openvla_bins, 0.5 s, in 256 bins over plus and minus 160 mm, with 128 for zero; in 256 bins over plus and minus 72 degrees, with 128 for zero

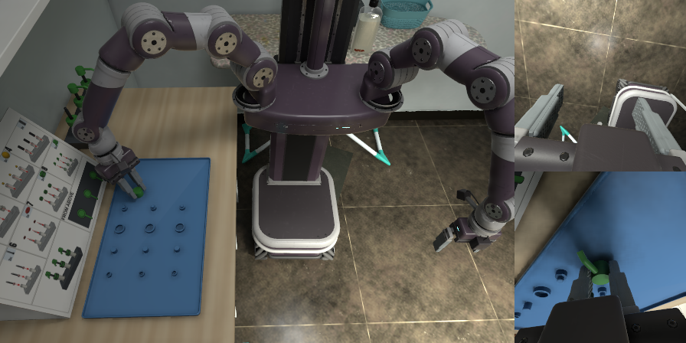R -341 52 956, 27 71 64, 59 -65 48, 25. L 552 205 938, 0 58 81, -100 -1 0, 94. Base. Camera 1633, 1 -59 -81

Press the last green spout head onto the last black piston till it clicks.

119 91 129 130 101 101 1 128 128 128 128 128 128 255 128 128 128
